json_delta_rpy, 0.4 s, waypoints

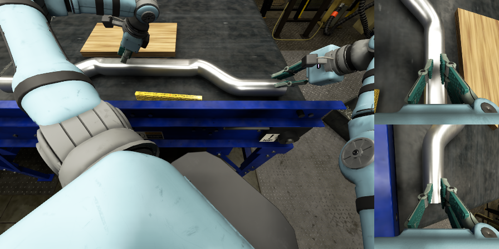R 556 105 83, 8 59 -81, 63 60 50, 17. L 266 575 81, -21 57 -79, 69 66 29, 15. Camera 69 49 435, 37 37 -85, 71 -71 0

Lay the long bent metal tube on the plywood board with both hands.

{"right": {"position": {"x": 1.6, "y": -2.0, "z": 2.3}, "rotation": {"roll": 0.3, "pitch": -0.2, "yaw": -0.1}, "grip": 0.65}, "left": {"position": {"x": -5.4, "y": 6.1, "z": -0.1}, "rotation": {"roll": -0.6, "pitch": 1.5, "yaw": 0.2}, "grip": 0.64}}
